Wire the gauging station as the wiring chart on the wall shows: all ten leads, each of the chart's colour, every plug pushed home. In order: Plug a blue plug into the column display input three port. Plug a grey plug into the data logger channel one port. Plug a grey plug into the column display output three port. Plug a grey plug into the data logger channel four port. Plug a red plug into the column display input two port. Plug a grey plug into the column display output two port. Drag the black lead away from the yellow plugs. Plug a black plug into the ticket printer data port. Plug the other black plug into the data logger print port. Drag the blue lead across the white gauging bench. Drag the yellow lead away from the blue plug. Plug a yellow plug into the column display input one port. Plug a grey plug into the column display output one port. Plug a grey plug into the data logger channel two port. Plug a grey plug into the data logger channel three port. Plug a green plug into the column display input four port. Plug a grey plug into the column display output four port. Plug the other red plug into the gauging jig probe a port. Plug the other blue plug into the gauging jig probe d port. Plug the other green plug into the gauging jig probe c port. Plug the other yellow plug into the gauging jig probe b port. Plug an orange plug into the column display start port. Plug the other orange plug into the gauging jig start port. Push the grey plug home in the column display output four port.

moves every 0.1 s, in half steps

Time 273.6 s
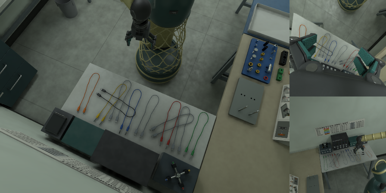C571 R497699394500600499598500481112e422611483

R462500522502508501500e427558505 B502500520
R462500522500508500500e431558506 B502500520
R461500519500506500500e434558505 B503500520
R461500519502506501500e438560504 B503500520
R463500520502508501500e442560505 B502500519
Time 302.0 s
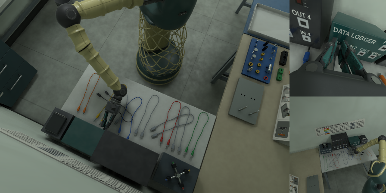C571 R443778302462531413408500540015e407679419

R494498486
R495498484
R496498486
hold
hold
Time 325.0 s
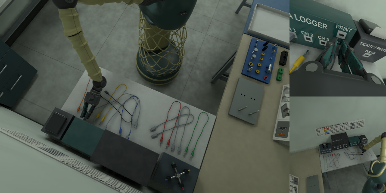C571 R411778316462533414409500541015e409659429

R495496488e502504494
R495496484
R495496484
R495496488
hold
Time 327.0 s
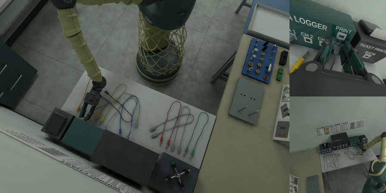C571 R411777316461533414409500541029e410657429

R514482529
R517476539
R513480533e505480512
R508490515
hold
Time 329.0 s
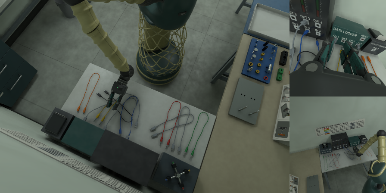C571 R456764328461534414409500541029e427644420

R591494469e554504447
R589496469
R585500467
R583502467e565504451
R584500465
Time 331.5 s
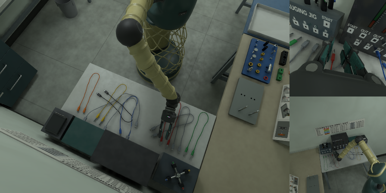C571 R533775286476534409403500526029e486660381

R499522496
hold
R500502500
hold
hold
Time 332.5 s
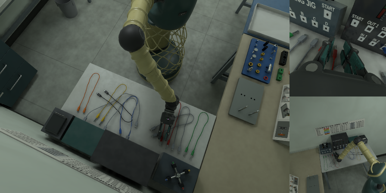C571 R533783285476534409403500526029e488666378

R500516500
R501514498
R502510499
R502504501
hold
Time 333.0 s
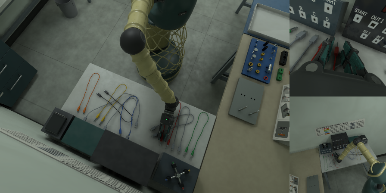C571 R533786285476534409403500526029e488669377

R499500502500500500478
hold
hold
hold
hold
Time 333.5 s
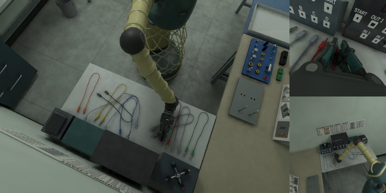C571 R532787285476534409403500526013e488669377

hold
R502484501
R502468501e499476510
R498456506
R494454513500502500500
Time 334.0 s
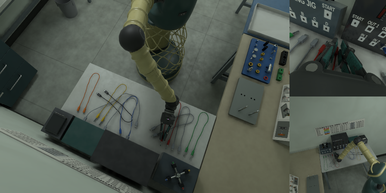C571 R532781285476534409403500525013e487665379

R487458529500508500500
R477466547500514500500
R471472560500518500500e491468514
R466476563499520502500
R455486553499516502500
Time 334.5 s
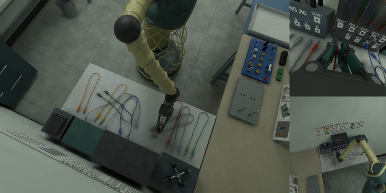C571 R526772298466534413407500537013e483656384

R443496543
R434504532500504500500
R432508525
R438508512e458500514
R446508500
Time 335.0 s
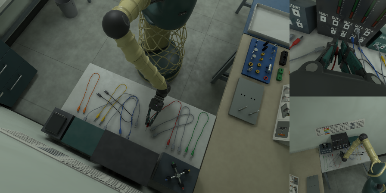C571 R509773305462534414408500540013e471654388

R459512485498500501500
R467512471495500503500
R476512463495500503500
R480512463496500501500
R483508468496500501500e505514491
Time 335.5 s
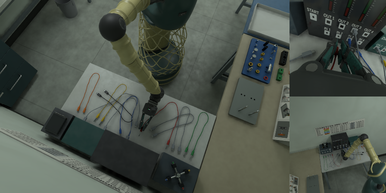C571 R500776298461531413409500541013e467659387

R484506470
R489506474498500501500
R490504478
R491500481
R493500483
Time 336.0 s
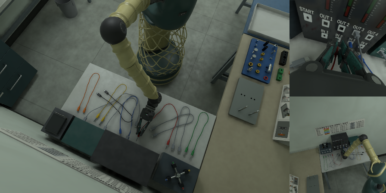C571 R497778291461529413409500541013e468661385

R495500488
R497498491
R497498495
hold
hold
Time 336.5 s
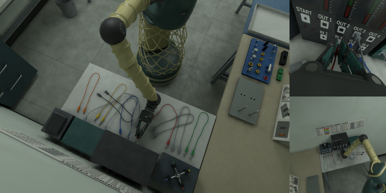C571 R496778288461529413409500541013e467662385

hold
R500500494
R499500489499502502500
R499500489
R499498491
R496498493
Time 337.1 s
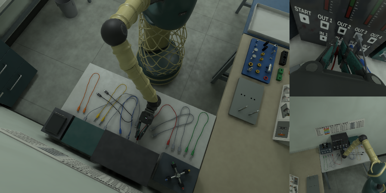C571 R495778286460529413409500541013e468663384

R495498494
hold
hold
hold
R499498496
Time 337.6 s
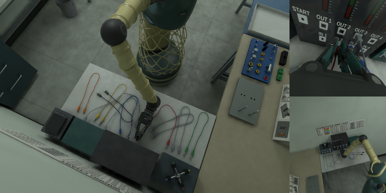C571 R495778285460529413409500542013e468663384

R497498489
R496498486
R496498486
R494498486
R493498483
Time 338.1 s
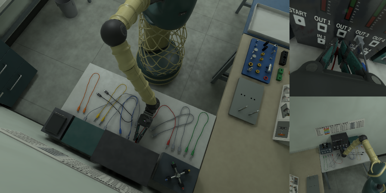C571 R493778282460529413409500542013e468664384

R493498483
R493498483
R492500479
R492500479
Re507502496
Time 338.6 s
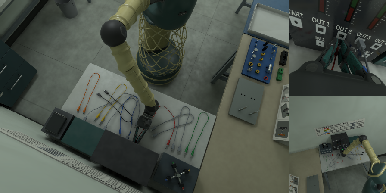C571 R492778279460530413409499542013e467665384

hold
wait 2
R498500493
R501500498
R502500501
R503500505
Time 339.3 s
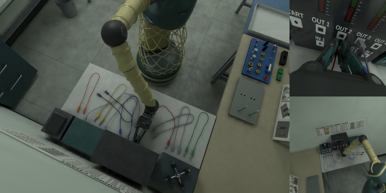C571 R492778279460529413409500542013e468664383

hold
hold
R503498505500500500516
hold
hold
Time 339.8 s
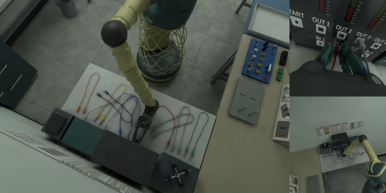C571 R492778280460528413409500541029e468665383

hold
R504496507
R509490517
R514482529
R518474537
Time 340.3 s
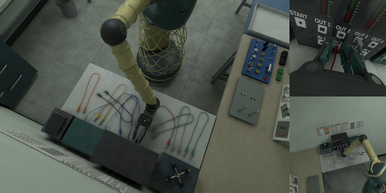C571 R494776283460528413409500541029e468662385

R515476532
hold
R501496502
hold
hold
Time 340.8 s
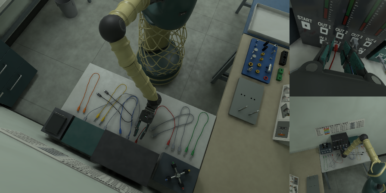C571 R496773287460528413409500541029e467659386

R504486526500498500500
R510476551502496499500e482468524
R503478564502490499500
R495488563502486499500
R488498559504486499500e453478530
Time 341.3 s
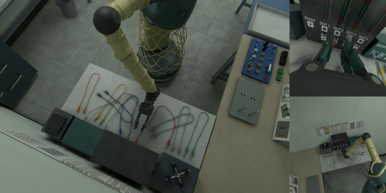C571 R496769299466530411406500535029e460653392

R489502555505486497500
R491502550504488499500
R492504541502490499500
R492508527502492499500e477498514
R495516517502494499500
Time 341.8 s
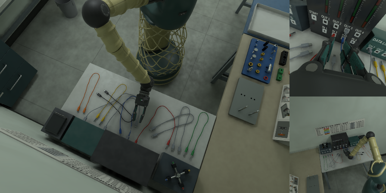C571 R493771311476534409403500525029e450651398

R496518505
R496518499
R496518493
R497518491
hold
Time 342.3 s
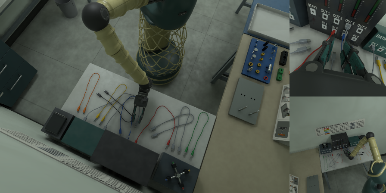C571 R492776310477534409403500524029e449654396

R500502500
hold
hold
hold
R509504497500500500495
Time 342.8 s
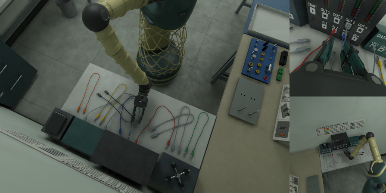C571 R492776310478534409403500524029e449655396

R518506495
R520512496500502500500
R514514496e524510484
R507520498
R500522500
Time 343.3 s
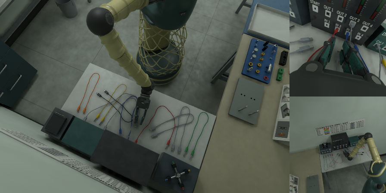C571 R495780309477534409403500525024e454657392

R493516504
R486510506
R486506506
R488502505
hold
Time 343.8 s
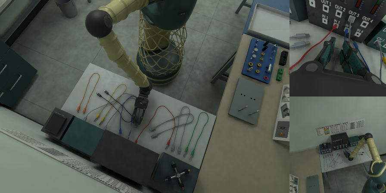C571 R492783310477534409403500525024e452660392

R499500502
hold
hold
R500508500
R500516500
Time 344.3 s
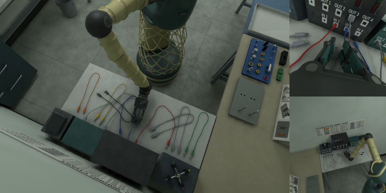C571 R492784310477534409403500525024e451660392

R500516500
R501510498
hold
hold
R501500502500500500484
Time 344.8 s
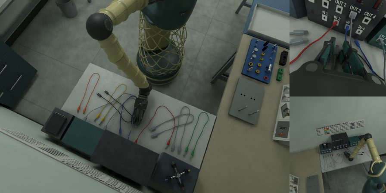C571 R492786310477534409403500525023e452663391

hold
hold
R500498500
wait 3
R502484499
R503470497499502502500e506476508
